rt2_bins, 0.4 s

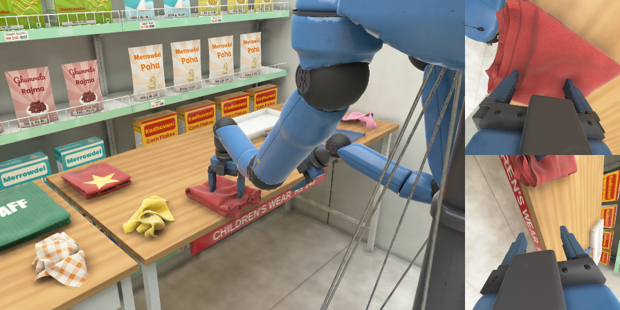R 453 -184 862, 71 9 -70, 70 -9 71, 70. L 587 -15 825, 0 0 -100, 94 34 0, 94. Base. Camera -257 768 1454, 66 -64 -40, -70 -72 -1

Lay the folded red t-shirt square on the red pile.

0 128 149 121 124 71 121 65 128 128 128 128 128 128 1 128 128 128
